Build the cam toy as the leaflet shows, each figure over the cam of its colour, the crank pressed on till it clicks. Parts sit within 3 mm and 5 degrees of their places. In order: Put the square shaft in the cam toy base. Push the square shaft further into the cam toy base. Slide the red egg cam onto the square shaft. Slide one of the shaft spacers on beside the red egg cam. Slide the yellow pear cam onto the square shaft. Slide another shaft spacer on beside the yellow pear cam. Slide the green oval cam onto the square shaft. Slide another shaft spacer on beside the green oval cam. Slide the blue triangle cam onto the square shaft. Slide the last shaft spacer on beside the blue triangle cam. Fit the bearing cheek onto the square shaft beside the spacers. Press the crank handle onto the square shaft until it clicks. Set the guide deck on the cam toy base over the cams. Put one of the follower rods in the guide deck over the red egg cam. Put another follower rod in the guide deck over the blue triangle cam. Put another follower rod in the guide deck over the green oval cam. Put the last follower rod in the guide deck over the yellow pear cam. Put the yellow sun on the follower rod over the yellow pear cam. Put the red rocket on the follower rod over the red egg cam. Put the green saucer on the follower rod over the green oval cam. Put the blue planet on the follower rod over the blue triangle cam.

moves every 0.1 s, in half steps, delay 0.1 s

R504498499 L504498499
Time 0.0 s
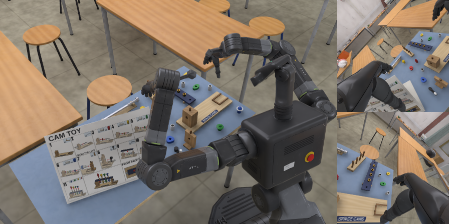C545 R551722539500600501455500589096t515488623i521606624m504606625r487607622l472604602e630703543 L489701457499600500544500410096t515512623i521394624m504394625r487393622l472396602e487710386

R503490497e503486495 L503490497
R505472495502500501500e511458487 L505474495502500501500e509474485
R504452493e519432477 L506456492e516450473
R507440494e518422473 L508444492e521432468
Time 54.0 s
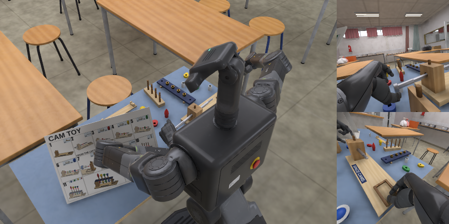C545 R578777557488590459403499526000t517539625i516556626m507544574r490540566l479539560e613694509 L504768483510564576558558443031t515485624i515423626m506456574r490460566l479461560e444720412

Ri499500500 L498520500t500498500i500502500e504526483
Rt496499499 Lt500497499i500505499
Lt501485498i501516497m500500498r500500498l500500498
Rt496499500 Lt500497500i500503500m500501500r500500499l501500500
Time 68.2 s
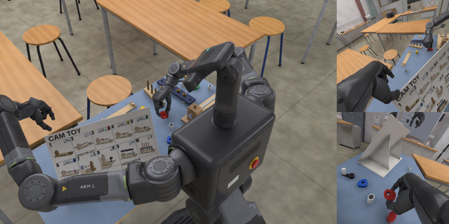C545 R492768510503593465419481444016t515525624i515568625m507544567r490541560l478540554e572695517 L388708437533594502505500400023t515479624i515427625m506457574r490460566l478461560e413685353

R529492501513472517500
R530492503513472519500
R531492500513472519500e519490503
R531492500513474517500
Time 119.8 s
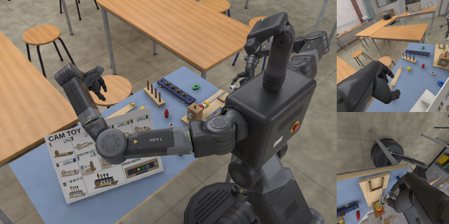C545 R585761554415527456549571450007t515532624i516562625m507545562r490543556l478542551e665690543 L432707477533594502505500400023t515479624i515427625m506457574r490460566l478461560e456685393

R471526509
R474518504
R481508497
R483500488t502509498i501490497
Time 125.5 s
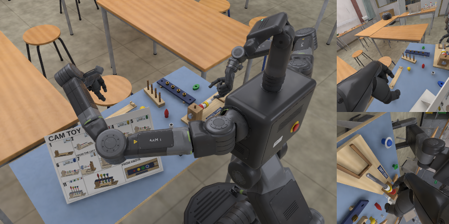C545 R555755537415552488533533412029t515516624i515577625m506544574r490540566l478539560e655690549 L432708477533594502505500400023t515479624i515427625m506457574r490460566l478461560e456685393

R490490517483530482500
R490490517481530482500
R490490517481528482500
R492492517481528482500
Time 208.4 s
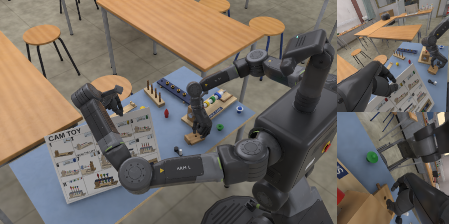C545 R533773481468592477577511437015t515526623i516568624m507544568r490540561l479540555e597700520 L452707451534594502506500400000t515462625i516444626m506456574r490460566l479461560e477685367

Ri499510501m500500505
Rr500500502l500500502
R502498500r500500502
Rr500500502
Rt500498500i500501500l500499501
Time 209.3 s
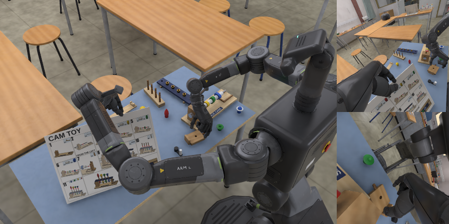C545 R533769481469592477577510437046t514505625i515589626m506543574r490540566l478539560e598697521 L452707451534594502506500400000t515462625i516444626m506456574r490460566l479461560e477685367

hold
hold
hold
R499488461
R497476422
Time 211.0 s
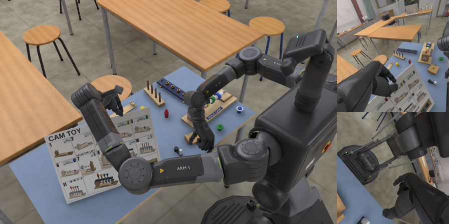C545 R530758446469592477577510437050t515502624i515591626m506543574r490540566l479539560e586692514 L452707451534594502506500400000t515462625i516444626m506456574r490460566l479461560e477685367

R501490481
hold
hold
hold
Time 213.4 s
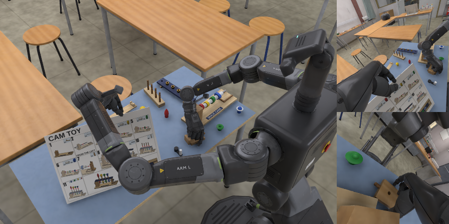C545 R528781482485598491550500414052t515501624i515592626m506543574r490540566l479539560e590703514 L452707451534594502506500400000t515462625i516444626m506456574r490460566l479461560e477685367

hold
R502500501t500506500i500495500
Rt500511500i500490500
Rt500512500i500489500
R502502501t501508500i501492500m500500499r500500499l500500499
Rt502517499i502484499m500500497r500500497l500500497
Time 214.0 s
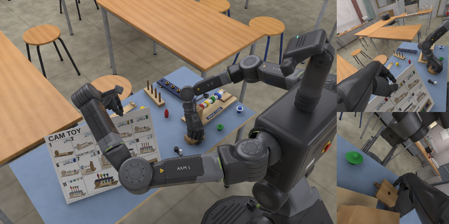C545 R527781482485598491550500414041t514508624i514585625m506543574r490540566l479539560e590703514 L452707451534594502506500400000t515462625i516444626m506456574r490460566l479461560e477685367

Rt503525497i503476497
R504500499t502523497m500500497r500500497l501500497
R502494500t502524496i502476496m500500497r500500497l501501498
R502480500m500500497r500500497l501501498
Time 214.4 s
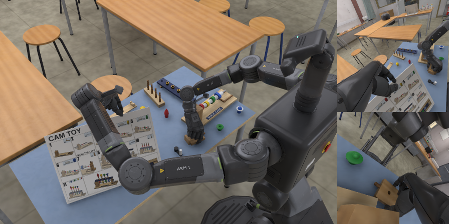C545 R527781482485598491550500414035t514512624i515581625m506544571r490540563l479539557e590703514 L452708451534594502506500400000t515462625i516444626m506456574r490460566l479461560e477685367

R502462500t502523496i502477496m500500497r500500497l500500498
R502452500t501521497i502479497m500500497r500500497l500500498
R501452498t501518498i502482498m500500497l500500498
R503470497t501516498i502484498m500500497r500501498l500501498
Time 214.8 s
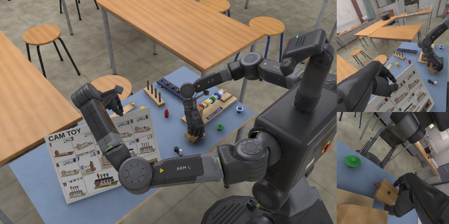C545 R527775482485598491550500414035t515513624i514582625m506544567r491540559l479540554e591700515 L452707451534594502506500400000t515462625i516444626m506456574r490460566l479461560e477685367

R502486500t501514498i502486498m500500497
Rt500513499i501487499m500501498r499501499l500501499
Rr499501499l500501499
Rm500501499
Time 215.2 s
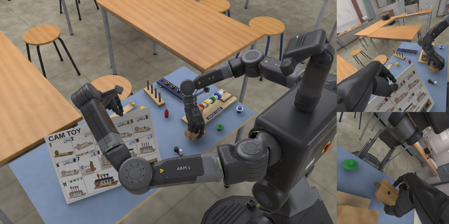C545 R527771482485598491550500414036t515512624i515582625m506544563r490541557l479541552e591698516 L452708451534594502506500400000t515462625i516444626m506456574r490460566l479461560e477685367

R512498507495506497500t501516498i502484498r500501499 L516498515496494499500
R528496520487516491500t501517498i502483498r500501499 L534502539486482495500
R539494531480524486500t501518498i502482498r500502499 L552504561480472493500
R544492534476528485500 L559504570478468493500
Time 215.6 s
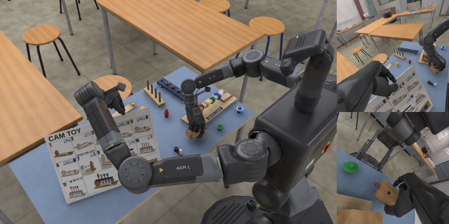C545 R529771483487598488546495411036t514512625i515582625m506545563r490542556l478542551e593699518 L455708454535594500512496401000t515462625i516444626m506456574r490460566l479461560e476685369

R543492531476528485500t501517498i501483498 L561504571480468495500
R543490531478526485500 L565502570482468494500
R540490529478526485500 L569508571484466494500e501488551
R538490530477526483500 L571518571488466495500e502490549
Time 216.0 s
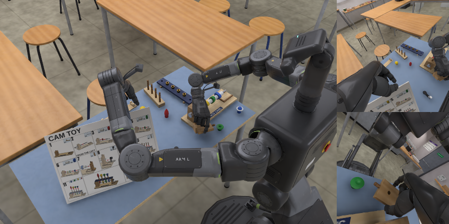C545 R538769490494596473526476407036t514512625i515582625m506545563r490543556l478542551e603702523 L467709469541591495533480408000t515462625i516444626m506456574r490460566l479461560e476683378

R536490530477526483500 L568534565493468496500
R535488532477526483500t502516498i501484498 L562552557495470495500
R535490532477526483500 L557570547497470495500
R533488533477526483500e535508510 L556582542500472494500
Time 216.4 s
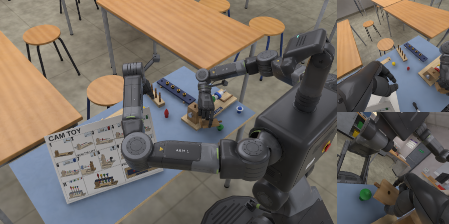C545 R546768496499591458505458409036t514512625i515582625m506545563r490543556l478542551e612705526 L481716483545589499552473419000t515462625i516444626m506456574r490460566l479461560e477684387

R533486533478526485500e533506510 L559584537504474493500
R532486535478526485500 L562580534506476492500
R530486538475526484500t500515498i501485498 L567576530508476490500
R530486538475526484500 L571576530509476487500
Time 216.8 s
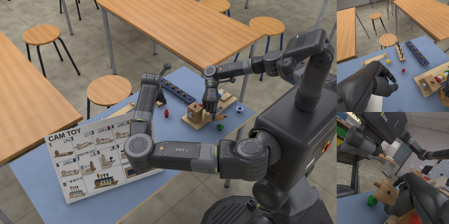C545 R553765503499583444482445418036t515512625i515582625m506545563r490543556l478542551e620707528 L494733492549587509565471430000t515462625i516444626m506456574r490460566l479461560e478692392

R530486538477526483500 L575572527511478485500e515548517
R530484538477524483500 L581568525512480483500e517550516
R530484536477524481500t501515498i501487499 L588566523514482480500
R528486536477526481500 L594564522516484480500
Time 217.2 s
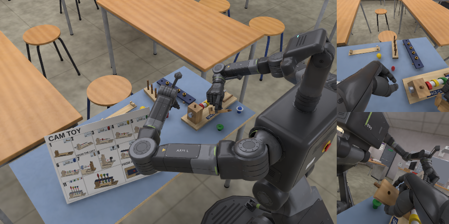C545 R559762510497572431461435434036t514512624i515581625m506545563r490543556l478542551e626709528 L509749499555580523572468439000t515462625i516444626m506456574r490460566l479461560e481702395

R528486536477526483500t501514499 L576546514512486483500
R530486536477526483500 L540520504
R530486536477526483500 L508502500
R527486534477524483500t501515498i502486498
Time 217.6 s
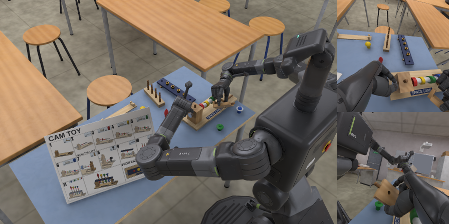C545 R565759518492560421442432455036t515512624i514582625m506545563r490543556l478542551e633711529 L525758503561572534574464443000t515462625i516444626m506456574r490460566l479461560e485713397

R525486535477524483500t501516498i502485498
R525486533477526483500
R526486531479526483500
R524486531479526481500i501486499
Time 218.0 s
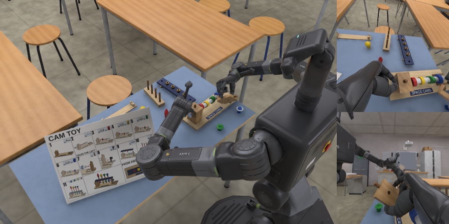C545 R570757525483548414428435478036t515512624i515581625m506545563r490543556l478542551e641711529 L524758503561572534574464443000t515462625i516444626m506456574r490460566l479461560e485713398

R520486532479526481500
R518486531479526483500
R516486531479526483500
R516486529479526481500
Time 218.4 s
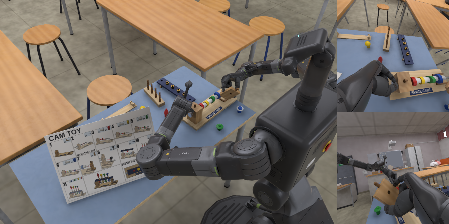C545 R574754532473537411417444502036t515512624i515582625m506545563r490543556l478542551e650710529 L525758503561572534574464443000t515462625i516444626m506456574r490460566l479461560e485713398

R511488528481526480500
R505488530483526480500
R502490532482526478500
R500492533482526478500
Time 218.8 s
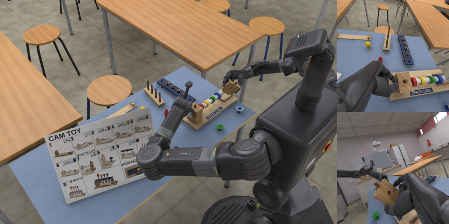C545 R576751539461529413413458525036t514512624i515582625m506545563r490543556l478542551e658707528 L525758503561572534574464443000t515462625i516444626m506456574r490460566l479461560e485713398

R501496539481526480500
R505500546481528482500
R509506551481528482500
R510512555481528482500
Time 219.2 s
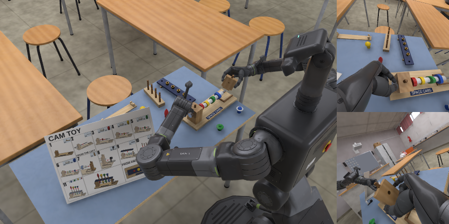C545 R576751548448524418415476546036t514512624i515582625m506545563r490543556l478542551e662705528 L524758503561572534574464443000t515462625i516444626m506456574r490460566l479461560e485713398

R512524548482528486500
R514538530483528488500
R512554507483526492500e510514491
R507566488488520495500
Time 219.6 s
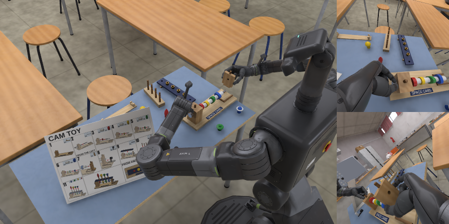C545 R579756558435519426424492565036t514512624i515582625m506545563r490543556l478542551e664706527 L524758503561572534574464443000t515462625i516444626m506456574r490460566l479461560e485713398

R502558483495512497500
R501530487
hold
hold
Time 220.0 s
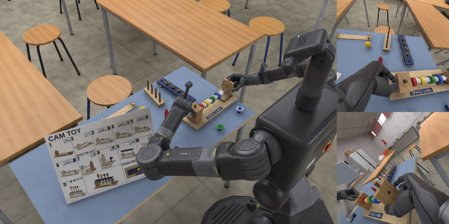C545 R579767556429517432431498572036t514512624i515582625m506545563r490543556l478542551e664710525 L524758503561572534574464443000t515462625i516444626m506456574r490460566l479461560e485713397

hold
hold
R500496498 L499500496
R497496497
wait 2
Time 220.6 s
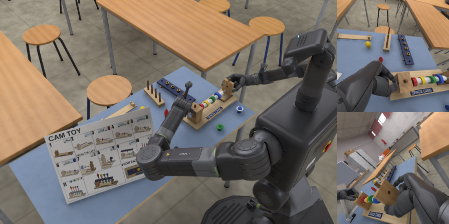C545 R579767556429517432431498572036t514512624i515582625m506545563r490543556l478542551e664710525 L524758503561572534574464443000t515462625i516444626m506456574r490460566l479461560e485713397

hold
R500504498498500500500 L500498498
R497514497498502499500
R497518497
R499514496
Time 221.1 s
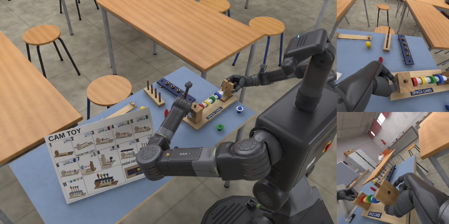C545 R579769556428517433431499573036t514512624i515582625m506545563r490543556l478542551e663711525 L524758503561572534574464443000t515462625i516444626m506456574r490460566l479461560e485713397

R500508498
hold
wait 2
Rt501508500i500492500
Rt500499500i500499500
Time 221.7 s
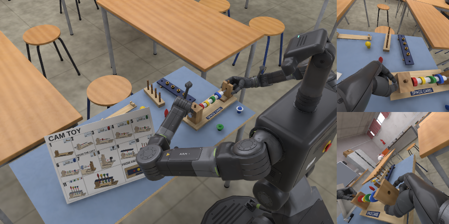C545 R579771556428517433432499573036t515512624i515582625m506545563r490543556l478542551e662713525 L524758503561572534574464443000t515462625i516444626m506456574r490460566l479461560e485713397

R501498498i500501500
Rt500499500i500502500
Rt500498500i500502500
Rt500497500i500502500
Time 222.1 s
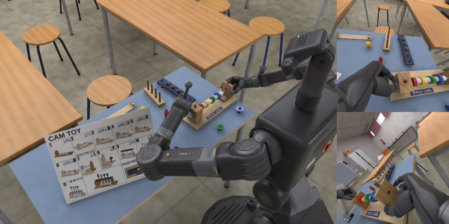C545 R579771556428517433432499573040t515510624i515585626m506545563r490543556l478542551e662713525 L524758503561572534574464443000t515462625i516444626m506456574r490460566l479461560e485713397

Rt500492500i500507500m500499504r500498504l500498502
R500496498m500499506r500499503l501497503
Rm500500506r500498507l500499504
Rm500500506r500499504l500499503
Rm500500505r500500504
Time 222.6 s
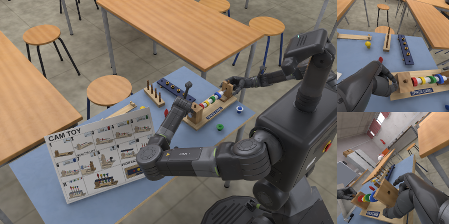C545 R579771556428517433432499573050t515503624i515591626m506544568r490542560l479539554e662713525 L524758503561572534574464443000t515462625i516444626m506456574r490460566l479461560e485713397

R500498498503500497500m500499504r500500502l500500502
R500498498510500489500r500500502l501500502
R499498496518498481500m500500501r500500502
R499498496525498475500r500500502l501500502
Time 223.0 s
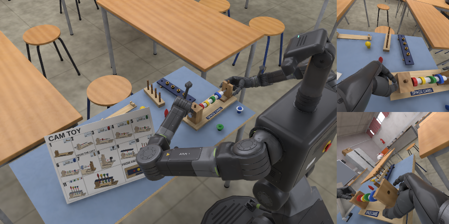C545 R579771556429521433431499573050t514502624i515591626m506543573r490541564l478539557e663712525 L524758503561572534574464443000t515462625i516444626m506456574r490460566l479461560e485713397

R497500497528498472500m500500501r500499501l500500502
R497500497528500472500r500499501
R497500497528500472500
R499500496521500478500
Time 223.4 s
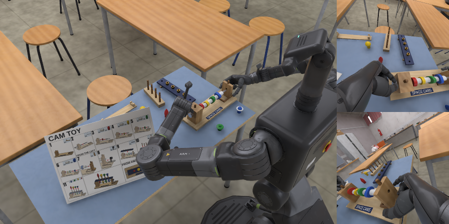C545 R579773556436546439431499572050t515502624i515591626m506543574r490540566l479539559e668704526 L524758503561572534574464443000t515462625i516444626m506456574r490460566l479461560e485713397

R500498498512500489500
hold
hold
hold
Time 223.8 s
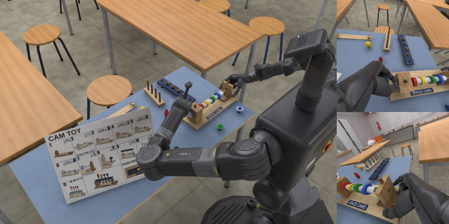C545 R579773556441558444431499572050t515502624i515591626m506543574r490540566l479539559e670700527 L524758503561572534574464443000t515462625i516444626m506456574r490460566l479461560e485713397

R497496495t500505500i500495500
R494496493t500511500i500490500
Rt500504500i500497500
Rt501514499i501487499m500500498r500500498l500500498
Rt500502500i500497500m500501500r499500500l501500500
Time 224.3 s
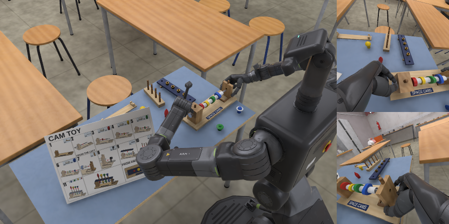C545 R578773556441558444430499572039t515509625i515584626m506543574r490540566l479539559e670700527 L524758503561572534574464443000t515462625i516444626m506456574r490460566l479461560e485713397

Rt500501500i500499500r499500500l500500501
Rt501513499i501488499m500500499r500500499l500501500
Rt502526496i502475496m500500497r501500497l500500497
Rt503532493i503469493l501500497
Rt502529494i503472494m500500497r500500497l501501497
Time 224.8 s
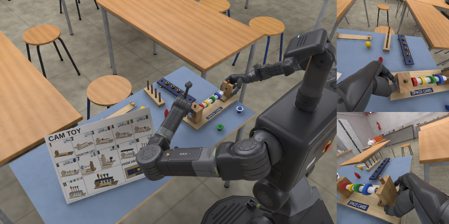C545 R578773556441558444430499572036t515512624i515581625m506544573r490540564l478539558e670700527 L524758503561572534574464443000t515462625i516444626m506456574r490460566l479461560e485713397

Rt502527495i503473495m500500497r500500497l501501498
Rt501522496i502477496m500500497l500501498
Rt501517498i501483498m500500497r500500497l500500498
R499496496t501511499i501489499m500500497l500500498 L500504498502500500500
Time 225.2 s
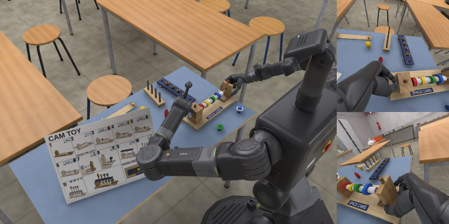C545 R578773556441558444430499572035t515512624i515581625m506544569r490540561l479540555e670700527 L524758503561572534574464443000t515462625i516444626m506456574r490460566l479461560e485713397

R499496494t501508500i501492500m500500497r500501497l500501498 L499512502
R496496491t500506500i500494500m500500497 L497518503
R493496489502500501500t500509499i500492499m500500499r499502499 L498516500
R490496486t501514499i501486499 L500512498
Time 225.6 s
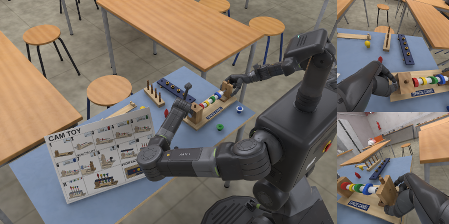C545 R578773555441558444431499572037t515511625i515582626m506544565r491541558l479541552e670700527 L524761503561571534574464443000t515462625i516445626m506456574r490460566l479461560e486714397

R490498486t502521497i502479497 L501508498500502500500
R491498488t502523497i502477497m500501499r500501499
Rt502521497i502478497l500500499 Li499496501
Rt502520497i502480497
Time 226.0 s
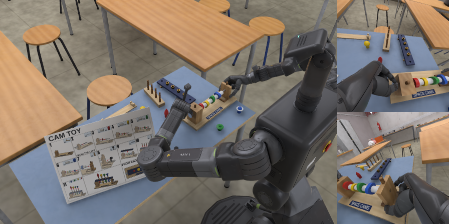C545 R576773553440558444431498572035t514512624i515582626m506544564r490542557l478541552e670700527 L523762504561571535573465442000t515462625i516446625m506456574r490460566l479461560e486715398

Rt502518498i502482498m500500499r500501499
Rt502516498i502483498
Rt501515498i501484498
hold
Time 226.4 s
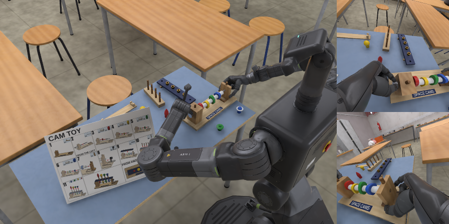C545 R575773553440558444431498572036t515512624i515582626m506545563r490543556l478541551e670700527 L524762504561571534573465442000t515462625i516442626m506456574r490460566l479461560e486715398

Li500502499
Ri502485498 Li501503499
R497498495t501514498 Li501504499
R491498490t501514499
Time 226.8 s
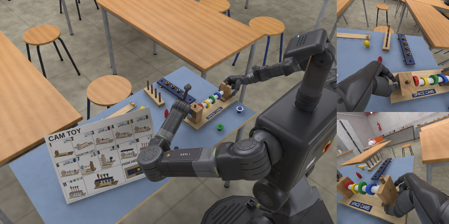C545 R575773553440558444430498572036t515512624i515582625m506545563r490543556l478541551e670700527 L524762504561571534573465442000t515462625i516441626m506456575r490460566l479461560e486715398

R486496485i501486499 Li500505499
R485494483
R485494483502502500500i501485498 Li500506499
R489496488t501516498i501483498 Li501506498
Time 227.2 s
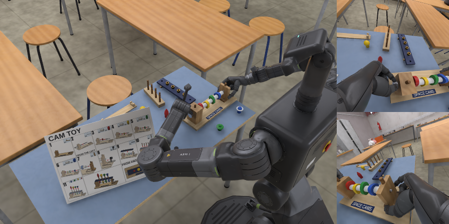C545 R573773550440558444430498572036t514512624i515582626m506545563r490543556l478541551e670700527 L524762504561571534573465442000t515462625i516442626m506456575r490460566l479461560e486715398

R491498490t502517498i502482498
Ri502483498 Li501505498
Rt502516498i502484498
Lt499500500
